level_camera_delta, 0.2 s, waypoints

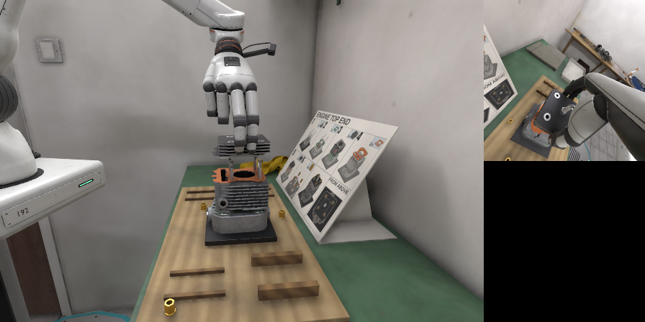R -1 110 565, 0 100 1, 10 1 -99, 101, tips 21 6 177, 34 128 179, 9 127 178, -14 61 79, -31 59 72. Base. Camera 1144, 0 28 96, 100 1 0

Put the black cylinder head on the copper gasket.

R500504501500501500485t502533498i499484500m500482498r500500500l501499501 B500500500
